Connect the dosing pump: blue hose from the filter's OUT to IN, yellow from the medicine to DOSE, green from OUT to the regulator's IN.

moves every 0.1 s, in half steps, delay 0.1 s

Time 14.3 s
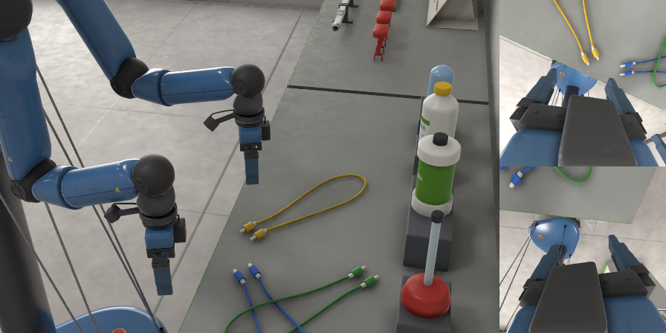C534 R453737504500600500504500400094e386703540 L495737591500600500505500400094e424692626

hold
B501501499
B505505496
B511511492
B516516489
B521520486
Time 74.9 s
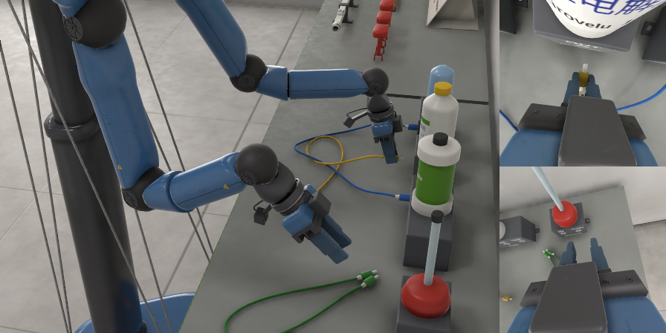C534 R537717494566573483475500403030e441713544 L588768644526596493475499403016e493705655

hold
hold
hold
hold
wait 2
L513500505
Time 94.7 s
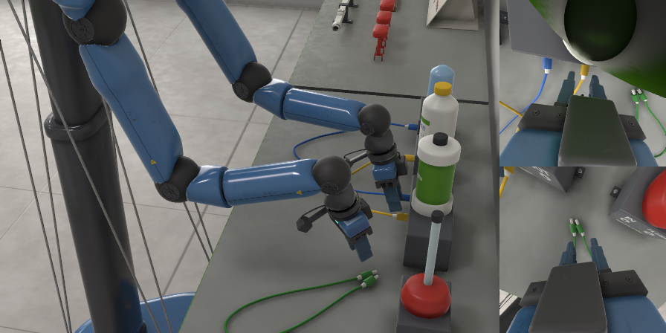C534 R553754533529595514543500410030e459708545 L579756585531595492476499403030e492701633

R510554511497470504503 L472452567493500472540
R509546509497474504495 L471456574493500470540
R509536505497480504500 L473456573493500470540
R504520503498488501500 L474458570494500469540
R500508500 L475462567494500469532
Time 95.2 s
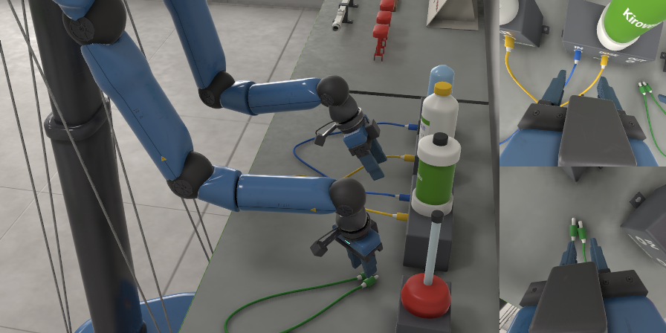C534 R555765535522596517561500421028e464706544 L572744602553584486476499403069e474711646

L479468554495500476500
R500500500500500500500 L485474538496498482500
L494486520
hold
hold
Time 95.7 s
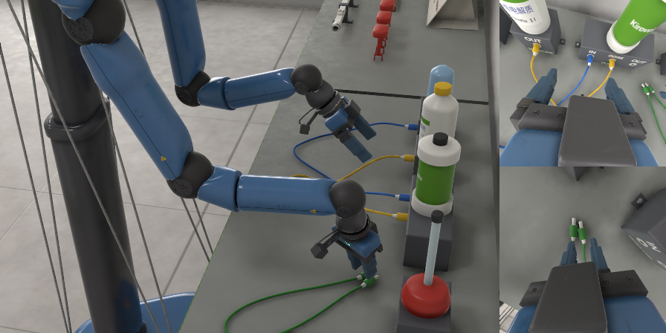C534 R555766535522596517562500421028e464706544 L567737613566573483476500403094e458714655

hold
R486518489
R477536480
R482544484498500501500
R493544494
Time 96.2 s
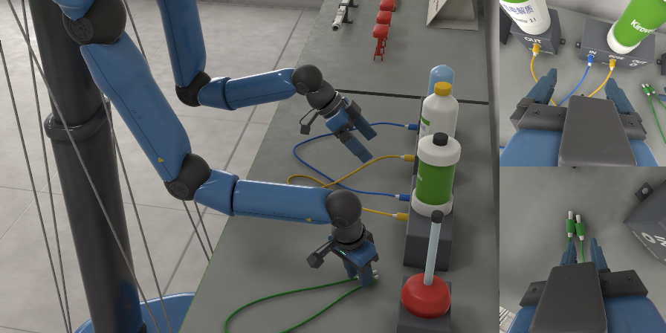C534 R552771532522596517562500421028e463707543 L568738613566573484476500403094e458714655

R506534504
R517520512
R524510517500502500500
R525506519
R518502516
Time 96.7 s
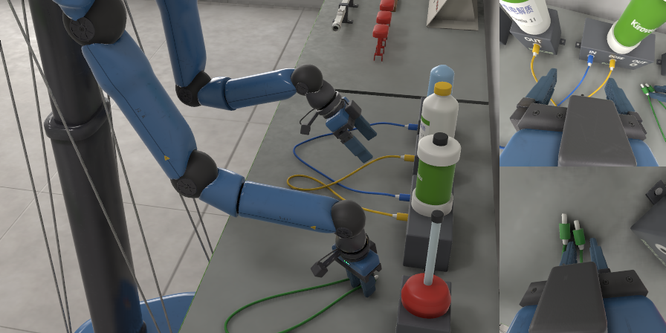C534 R556778534522596516561500421028e466705543 L568738613566573484476500403094e458714655

R512502512
hold
hold
R503502501500500500472
hold
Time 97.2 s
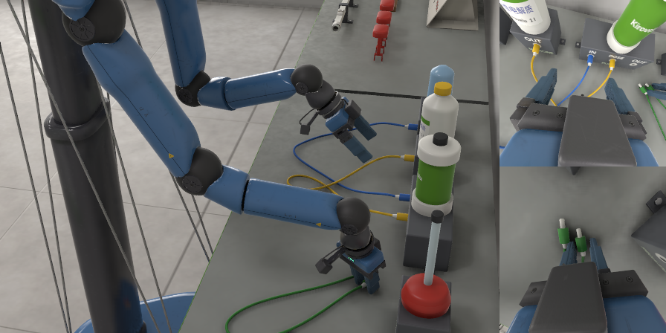C534 R557778536521596516561500421028e469704544 L568738613566573484476500403094e458714655

hold
hold
hold
hold
hold
hold
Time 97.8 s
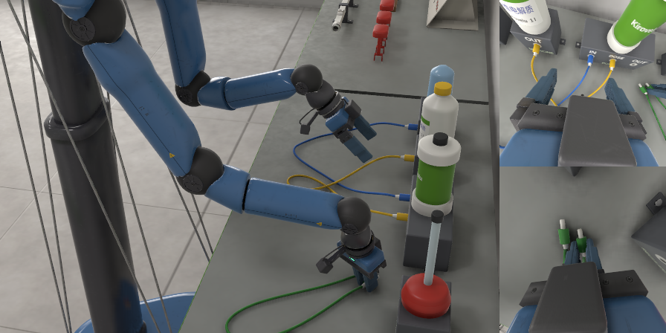C534 R558778537521596516561500421016e469704544 L568738613566573484476500403094e458714655

R500482500
R499460498
R498444490
R494438483
R492446484
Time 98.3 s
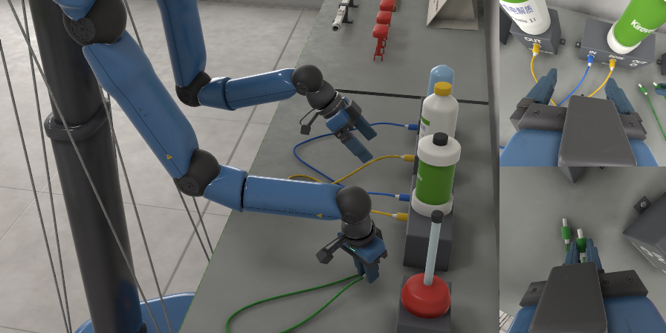C534 R557769535522596516561499421016e467705544 L568738613566573484476500403094e458714655

R493462486
R498480492
R501494497
hold
hold
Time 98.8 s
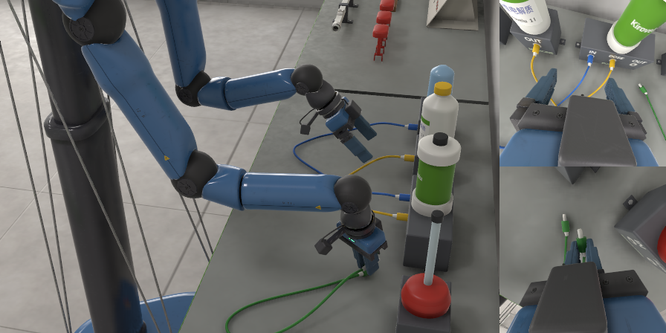C534 R557762532521596516561500421016e466705543 L568738613566573484476500403094e458714655

R494498496499508498500
R488496493501518497500
R483496488501528497500
R482496484500532500500
R484496481498534501500
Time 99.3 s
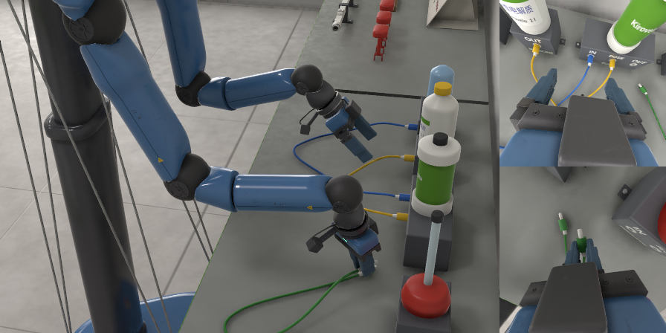C534 R554761530525596513548499412016e462707544 L568738613566573484476500403094e458714655

R489496481498534501500
R491496480500534500500
R493496481500534500500
R497496479501534502500
R499496479501534502500
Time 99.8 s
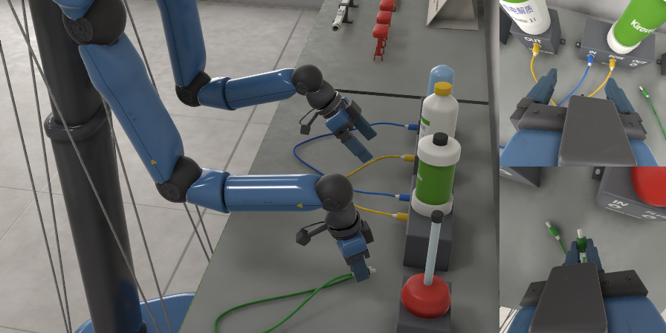C534 R551760525527596504517499401016e458709544 L568738613566573484476500403094e458714655

R499496479499534503500
R499496480498534501500
R501500479500534500500
R505508478501532502500
R517526481501522502500
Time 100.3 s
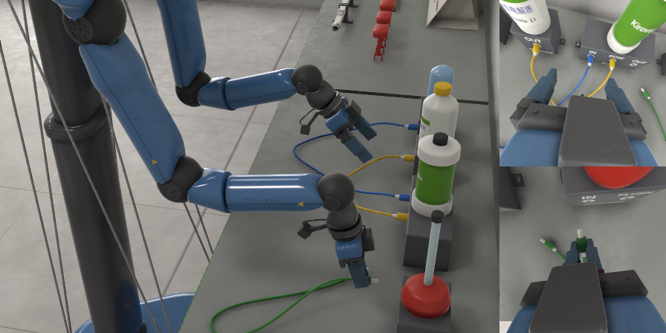C534 R551760519526596495484499401016e459708544 L568738613566573484476500403094e458714655

R526542485501512502500
R520532491500506500500
R507514497
hold
hold
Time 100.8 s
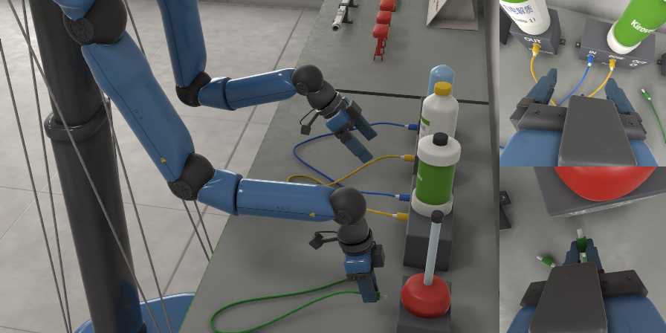C534 R556767516524597493475499403016e464706542 L568738613566574484476500403094e458714655

hold
hold
R513502494
R523504487
R524502486
